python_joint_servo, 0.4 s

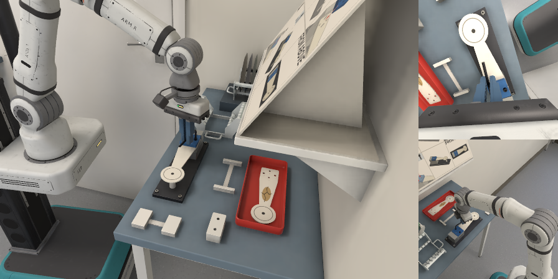R joints 11 16 103 0 60 104, 548 -98 99, 3 -1 -100, -90 43 -3, 6. Torso joints 371. Camera 663 -742 553, -7 82 -57, 99 12 4
arm.servo_j([0.195, 0.276, 1.790, -0.007, 1.044, 1.823])
arm.gripper.move(0.006)
torso.move(0.371)

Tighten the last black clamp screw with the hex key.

arm.servo_j([0.179, 0.238, 1.847, -0.009, 1.042, 2.182])
arm.gripper.move(0.000)
